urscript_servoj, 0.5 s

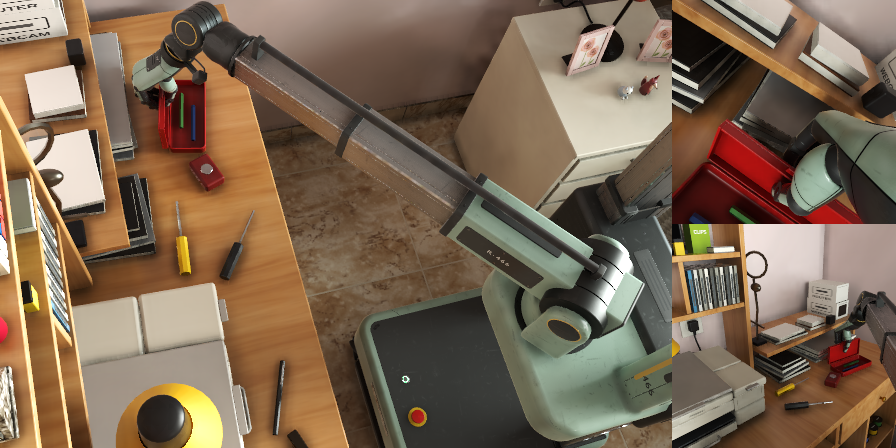R joints 49 93 212 212 20 -72 -43, 668 -620 823, -13 3 -99, 98 -15 -14, 0, tips 16 41 122, 21 55 124, 4 56 124, -12 54 122. Torso joints 480. Camera 716 257 2142, -22 -37 -90, -95 27 12
servoj([0.8620, 1.6305, 0.212, 0.212, 0.3476, -1.2536, -0.7561])
rq_move(255)
set_thumb([0.016, 0.041, 0.122])
set_index([0.021, 0.055, 0.124])
set_middle([0.004, 0.056, 0.124])
set_ring([-0.012, 0.054, 0.122])
set_torso([0.480])

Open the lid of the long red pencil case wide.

servoj([0.8488, 1.6317, 0.219, 0.219, 0.2958, -1.3039, -0.7269])
set_thumb([0.015, 0.045, 0.121])
set_index([0.021, 0.051, 0.123])
set_middle([0.004, 0.055, 0.124])
